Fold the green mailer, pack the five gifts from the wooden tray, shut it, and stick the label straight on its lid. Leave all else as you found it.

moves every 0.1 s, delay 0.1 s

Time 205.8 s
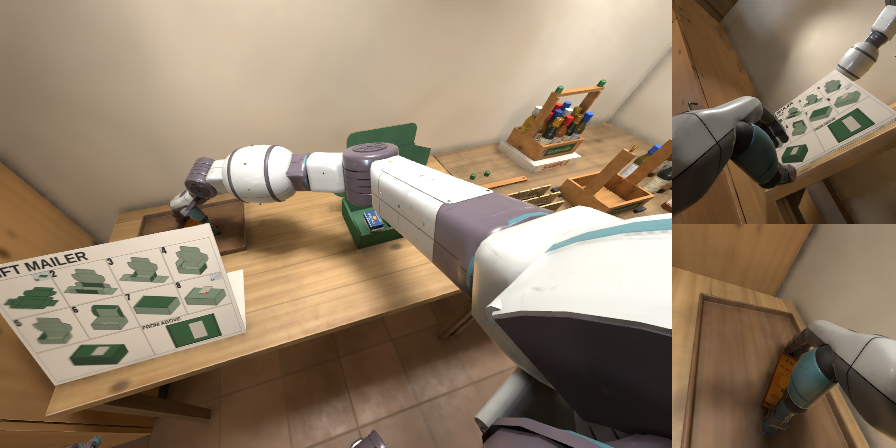C549 R383661390498600501407498537119t522487652i530628654m505630654e518583358 L394650244467550580519587454044t521474653i530410655m506410655e455605090 E465549

R500501500
Rt500503501i500494501m500497500
Rt500507501i500490501m500493500
Rt500510501i500489500m500490500
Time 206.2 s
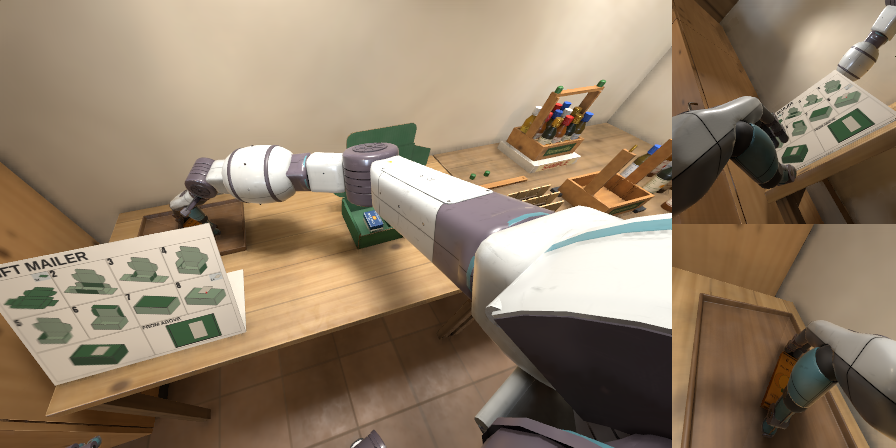C549 R383661390498600501407498537119t522488652i530625655m505628654e518583358 L394650244467550580519587454044t521474653i530410655m506410655e455605091 E465549

Rt500510500i500495500m500489500
Rt500504501m501500500
Rt500513503i500492502m500499500
Rt500522503i500485502m500496500
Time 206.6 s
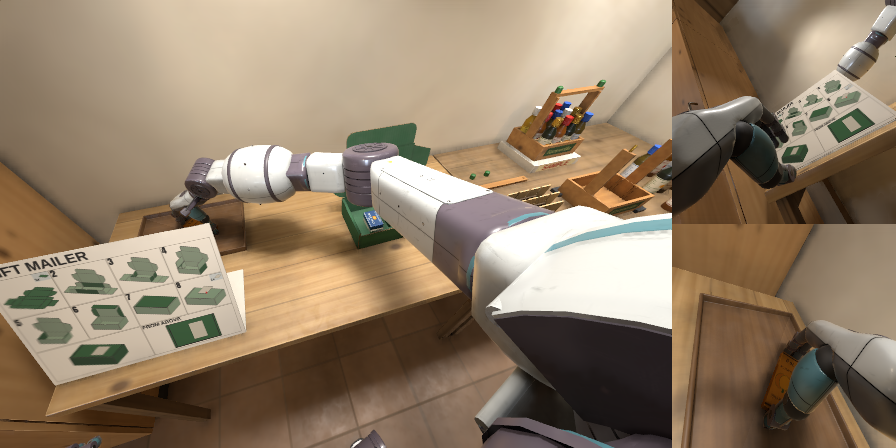C549 R383661390498600501407498537108t522493653i530620654m506622654e518583358 L394650244467550580519587454044t521474653i530410655m506410655e455605091 E465549

Rt500525503i500483502m500493500
Rt501525502i499481502m500492501
hold
hold
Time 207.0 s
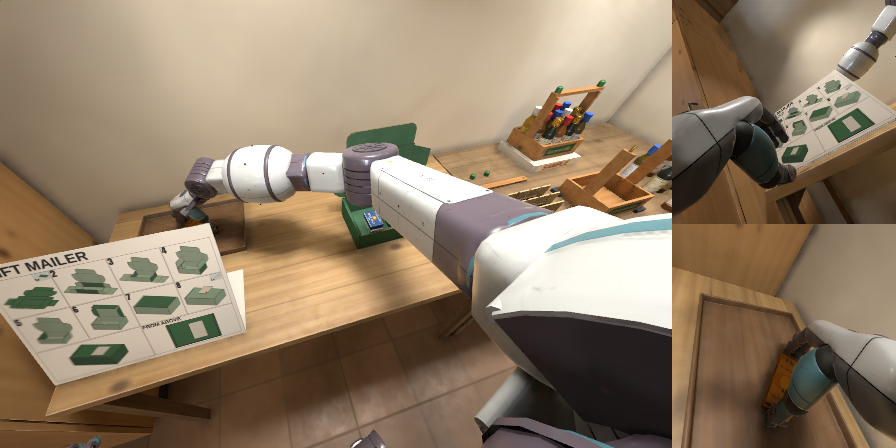C549 R383661390498600501407498537105t521495654i530620655m506621655e518583358 L394650244467550580519587454044t521474653i530410655m506410655e455605091 E465549

Rt501525502m500492500
R500495500e501495503
R500486500e503490505
R500475500
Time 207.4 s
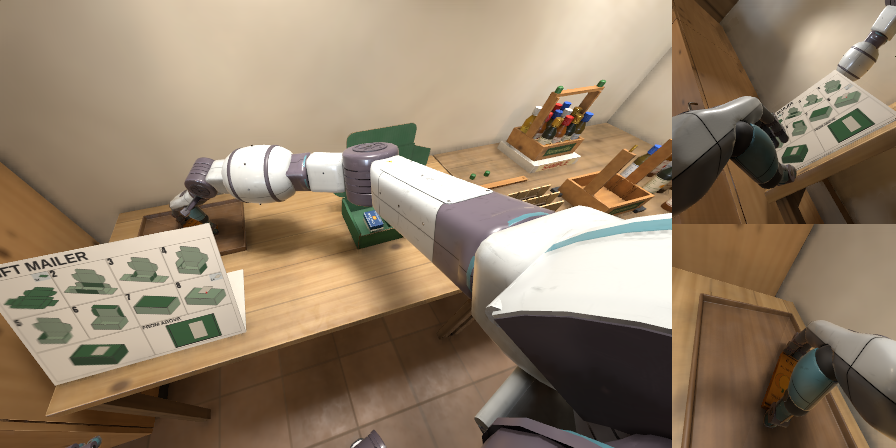C549 R383660389498600501407498537105t521495654i529620655m505621655e519581358 L394650244467550580519587454044t521474653i530410655m506410655e455605090 E465549

R500467500
R500472500
R500483501
R500496500
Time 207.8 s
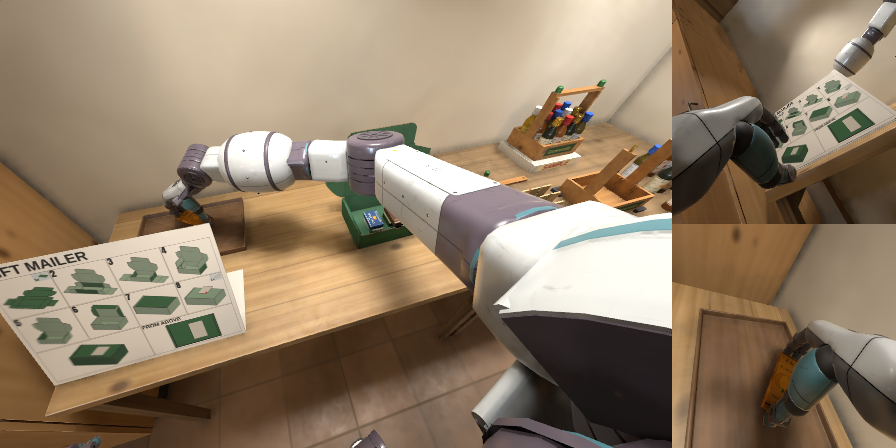C549 R383649390498600501407498537105t522495654i529620655m505621655e520577361 L394649244467550580519587454044t521474653i530410655m506410655e455605091 E465549

hold
hold
hold
hold
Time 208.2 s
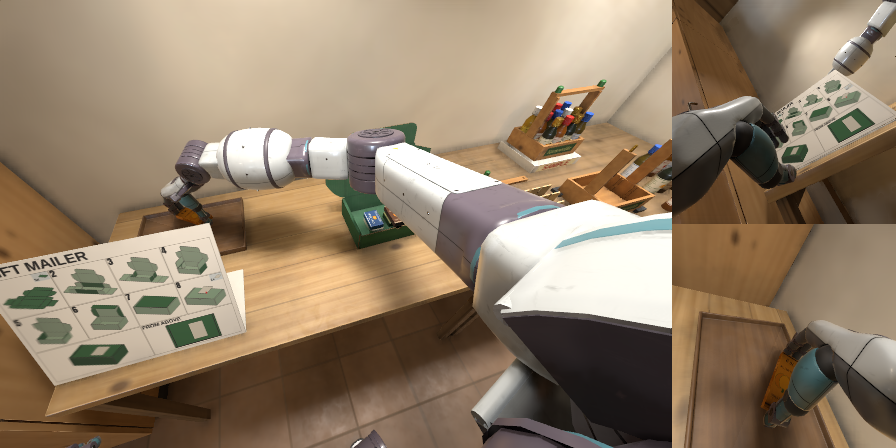C549 R383648390498600501407498537105t522495654i529620655m505621655e520577360 L394649244467550580519587454044t521474653i530410655m506410655e455605090 E465549

R500500499
R500500499
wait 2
R519493499500499500500
R539487499500498500500e541491512
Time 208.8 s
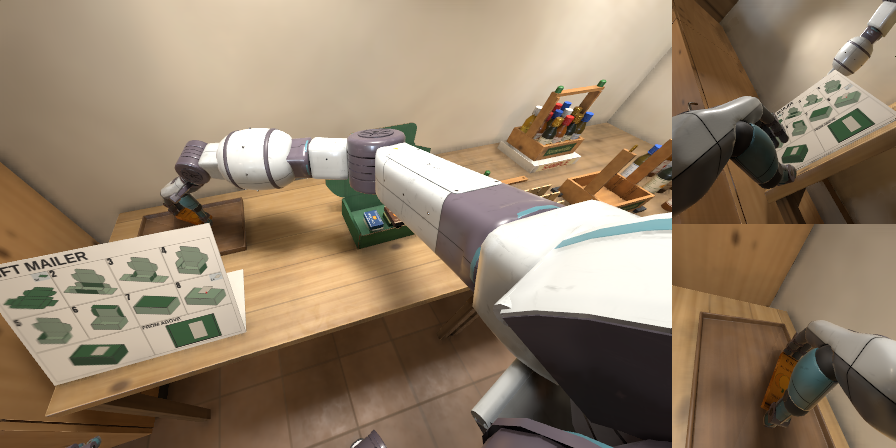C549 R383648389498600501407498537105t522495654i529620655m505621655e520577360 L394650244467550580519587454044t521474653i530410655m506410655e455605090 E465549

R559481499500496499500e560487515
R569479497499495499500e568485513
R576481494498494499500e575486509
R576482492498492499500e576485504
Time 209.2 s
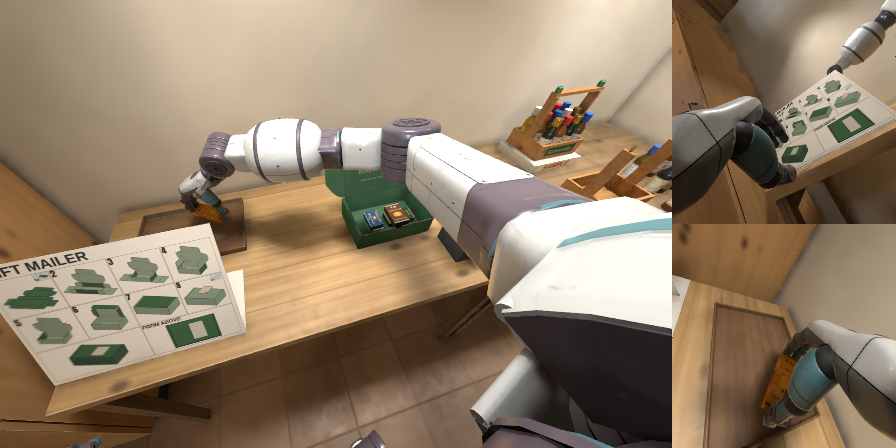C549 R407641388499600501405498532104t522495654i529620655m505621655e549572366 L394650244467550580519587454044t521474653i530410655m506410655e455605090 E465549

R576487489499490498500e574486499
R577491487499489498500e573486494
R577494484498488499500e573485489
R577495483498487499500e572485484
